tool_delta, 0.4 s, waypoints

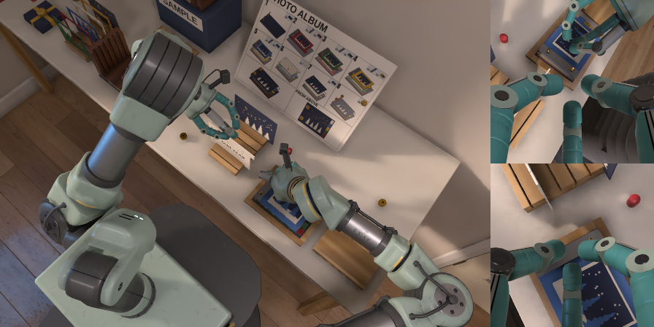R 100 885 378, -24 80 55, 94 33 -6, 14, tips 0 -16 145, 13 7 145, -13 7 145. L -17 767 442, 66 67 -34, 26 -63 -73, 19, tips 0 18 147, 15 -9 147, -15 -9 147. Base. Camera 1802, 2 91 42, 100 -2 0

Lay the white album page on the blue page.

R508496496519518472494t500502499i498499500m501500500 L500499500500500500501t500500500i500500500m500500500 B500500500
